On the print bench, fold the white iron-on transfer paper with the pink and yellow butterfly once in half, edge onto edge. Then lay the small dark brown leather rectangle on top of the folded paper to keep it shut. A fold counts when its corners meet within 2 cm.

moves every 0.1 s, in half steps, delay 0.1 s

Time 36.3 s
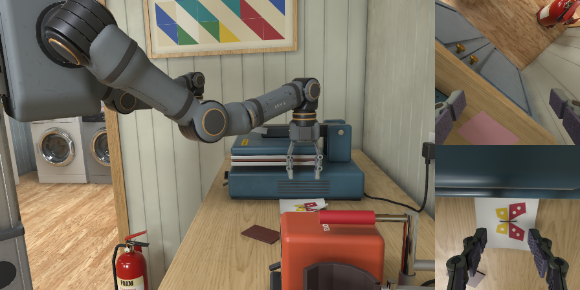C512 R557574491499600500599501484058e490528446 L479568606500600500441500581106e419521551

R422530406500536500500
R410532394500540500520
R405534391500542500500
R405536391500542500512
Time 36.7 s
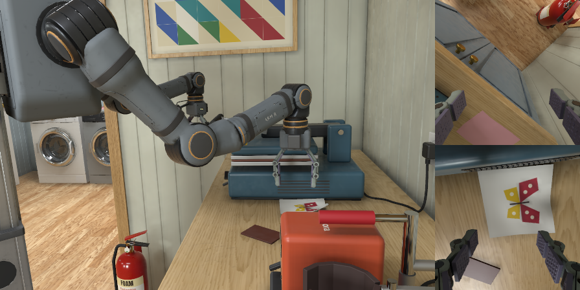C512 R548578480500600500595500469084e482540435 L479568606500600500441500581106e419521551

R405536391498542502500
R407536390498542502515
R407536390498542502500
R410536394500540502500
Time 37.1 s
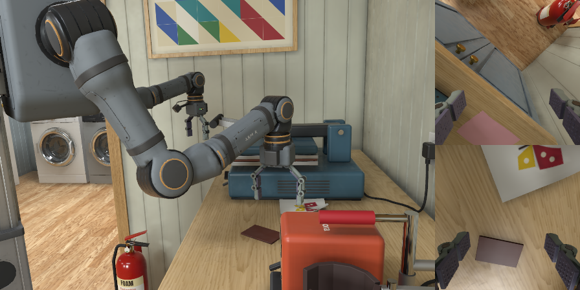C512 R533584463501600500585499448100e470549416 L479568606500600500441500581106e419520551

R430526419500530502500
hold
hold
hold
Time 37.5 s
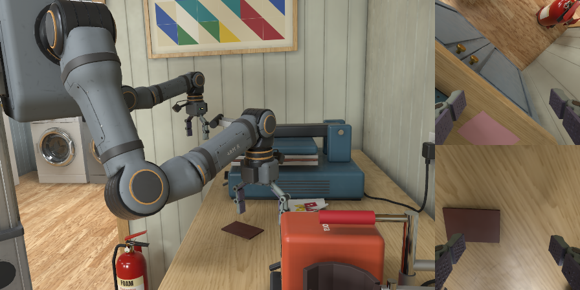C512 R521588449501600501574500433106e462549395 L478567606500600500441500581106e419520551

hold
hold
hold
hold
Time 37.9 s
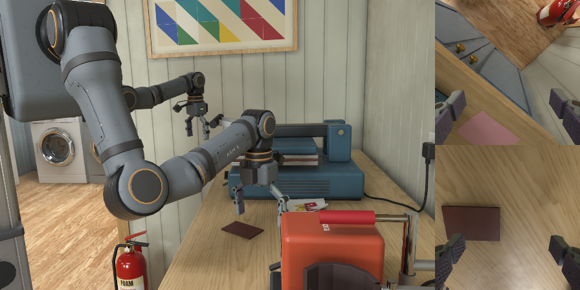C512 R521589449500600500574500433106e462549395 L479568606500600500441500581106e419520551

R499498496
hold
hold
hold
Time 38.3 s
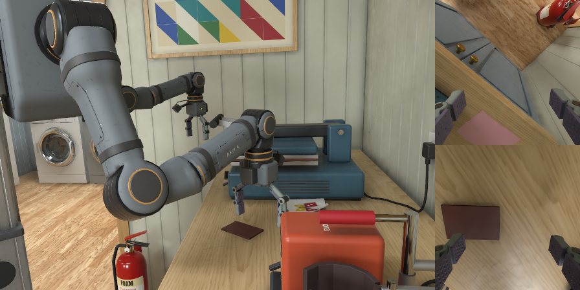C512 R521589449500600500574500433106e462549394 L479568606500600500441500581106e419520551

hold
R486506526
R474516554500502500500
R465524576
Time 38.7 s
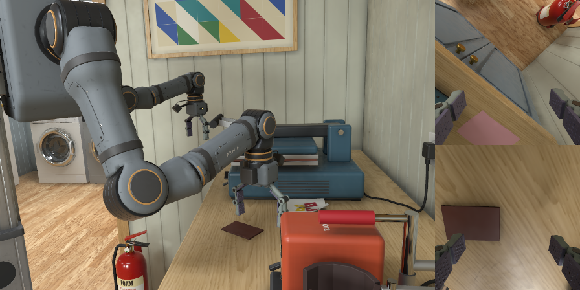C512 R521589450500600500574500433106e462549395 L479567606500600500441500581106e419520551

R463528578
R472536561
R479546537
R490538516
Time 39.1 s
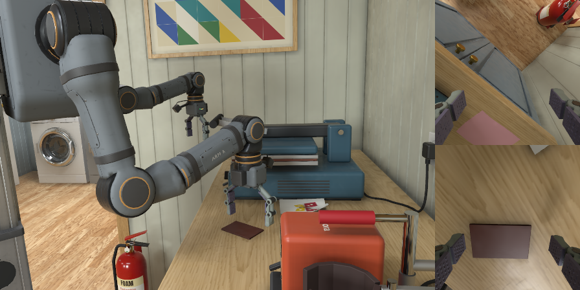C512 R516594462500600500573500432106e453554411 L479568606500600500441500581106e419520551

R495524505
hold
hold
hold
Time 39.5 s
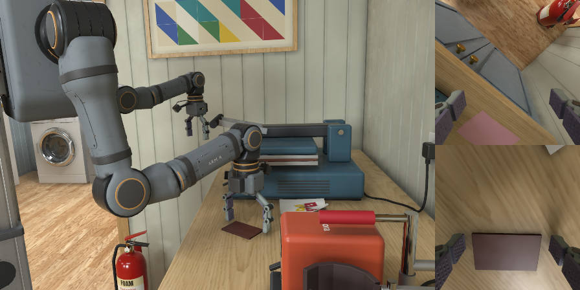C512 R515598463500600500573500432106e451555415 L479568606500600500441500581106e419520551

hold
hold
R500498498
hold
R500498500
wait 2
R500500498
R500504498
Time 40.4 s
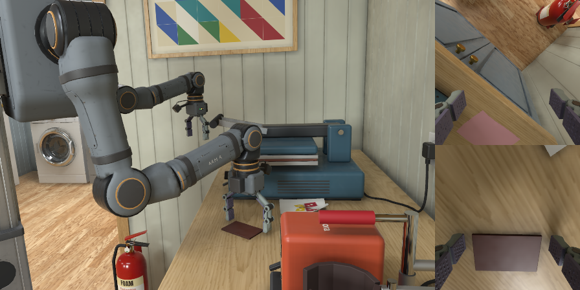C512 R515598463500600500573500432106e451555415 L479568606500600500441500581106e419520551

R500506498
R498506498
R498504498500500500474
hold
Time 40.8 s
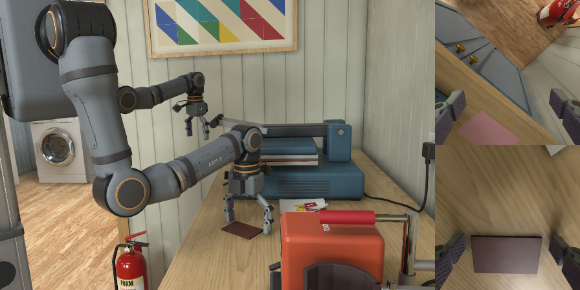C512 R515599463500600500573500432106e451555415 L479568606500600500441500581106e419520551

hold
hold
hold
hold
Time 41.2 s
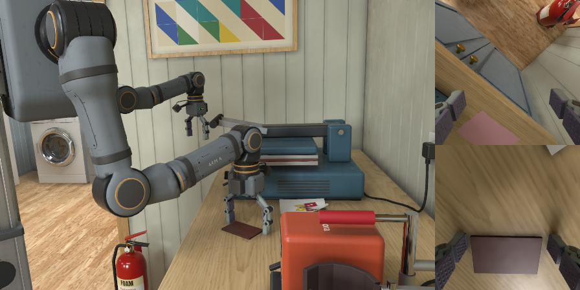C512 R515599463500600500573500432100e451555415 L479567606500600500441500581106e419520551

hold
R500510498
hold
hold
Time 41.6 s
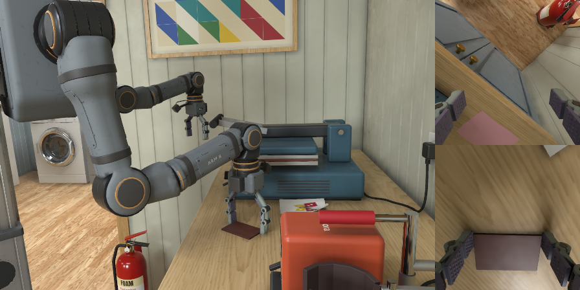C512 R515598463500600500573500432089e451555415 L478567606500600500441500581106e419520551

hold
R506480497
R512462498500498500500
R532456499500486500500
R550466499500472500500
R568482498500460500500
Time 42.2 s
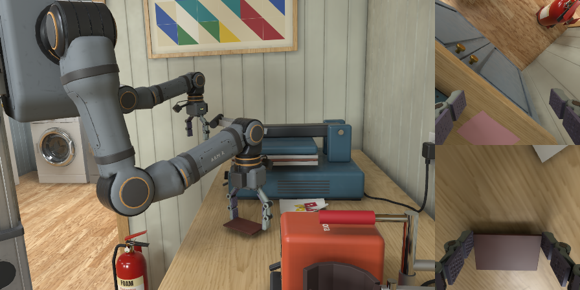C512 R517594463500600500574500433089e453554415 L479568606500600500441500581106e419520551

R581492498500456500500
R587498499500454498500
R587498499500454498500
R585500500500454498500
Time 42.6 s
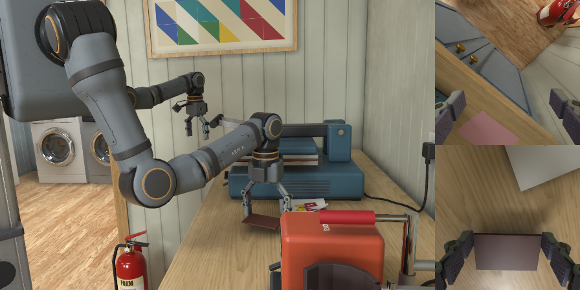C512 R529592463499600500588501452089e465551416 L479567606500600500441500581106e419520551

R581498500500454498500
R577502501500460498500
R571506504502468498500
R566514507502480498500
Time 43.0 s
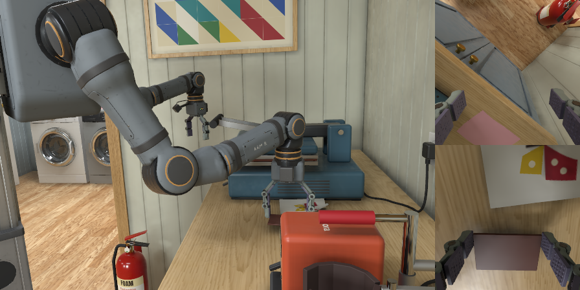C512 R542593464499600499597501475089e475547419 L479567606500600500441500581106e419521551

R558520510
R540516508
hold
R504502501
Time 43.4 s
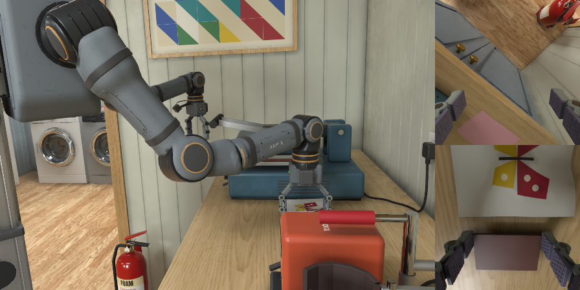C512 R552596465499600500599501484089e482542424 L479567606500600500441500581106e419521551

hold
hold
hold
R499500508
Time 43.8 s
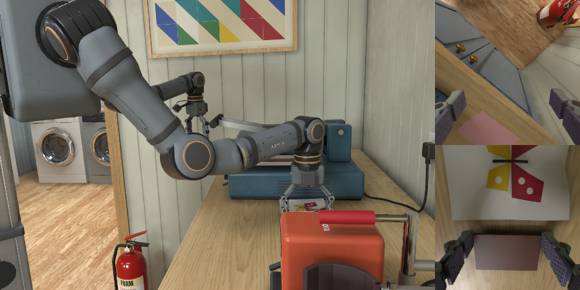C512 R553596465500600500599500484089e482542424 L479567606500600500441500581106e419521551

R498502516
R500502524498500500500
R500500526
R501492524
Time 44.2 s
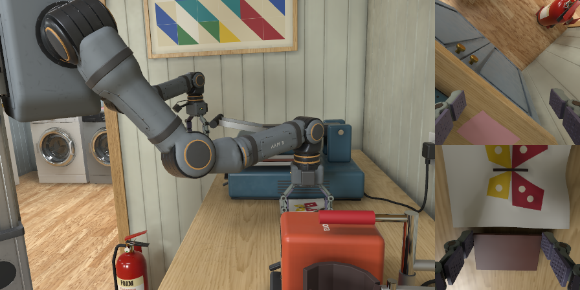C512 R553597468500600500599500484089e482542426 L479567606500600500441500581106e419521551

R501484524
R501476522
R501474520
R501470522
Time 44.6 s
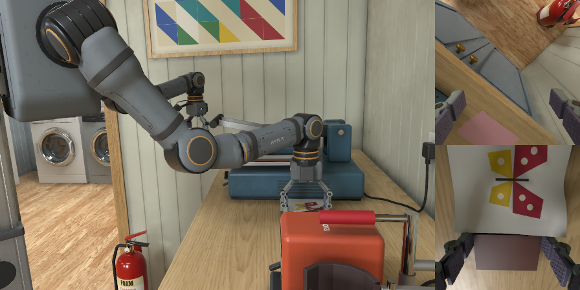C512 R554595472500600499599500484089e483540430 L479567606500600500441500581106e419521551

R501472524
R502472526
R504472528
R503480520
